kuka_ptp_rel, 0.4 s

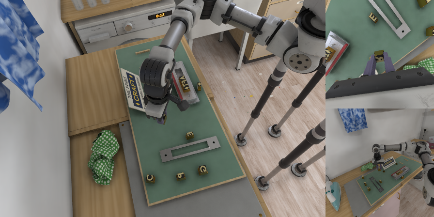R joints 54 100 -84 107 -79 93 -91, 715 8 977, 0 0 -100, 56 83 0, 23. Torso joints 629. Base. Camera 760 387 1624, -7 -53 -84, -96 26 -8

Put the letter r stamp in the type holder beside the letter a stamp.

PTP_REL {A1 9.64, A2 -0.60, A3 1.44, A4 5.91, A5 0.28, A6 0.19, A7 12.79}
GRIP(18.9)
SET_torso({t1 2.4})
